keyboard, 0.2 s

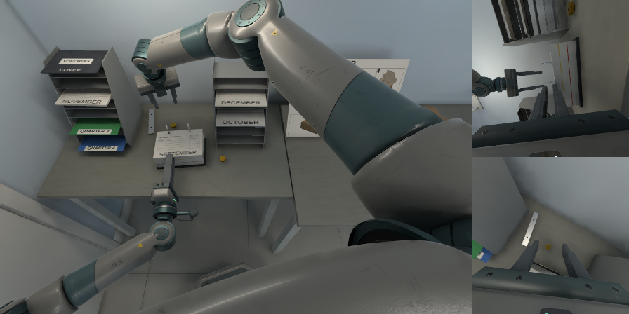R -271 572 641, -14 93 35, 93 0 37, 61. L -228 630 412, -9 0 100, 0 100 0, 14. Base. Camera 715, 0 83 56, 100 0 0

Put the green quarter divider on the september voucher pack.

L> a43 r3 w3 e1
